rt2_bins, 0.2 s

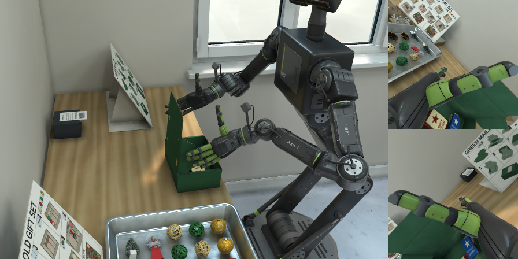R 490 -19 1006, 53 80 -27, 77 -59 -23, 96, tips 122 2 32, 26 141 99, 6 141 114, -17 141 101, -33 112 96. L 475 175 1000, 51 -80 -31, -76 -59 26, 96, tips 122 -1 32, 26 -142 99, 6 -141 114, -18 -145 97, -38 -123 85. Base. Camera 802 1416 1791, -20 -84 -51, -98 22 2

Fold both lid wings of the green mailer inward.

0 132 128 132 126 135 132 0 128 128 128 128 128 128 128 128 128 128 128 128 128 128 128 136 128 133 128 128 127 1 128 128 128 128 128 128 128 128 128 128 128 128 128 128 128 128 128 128
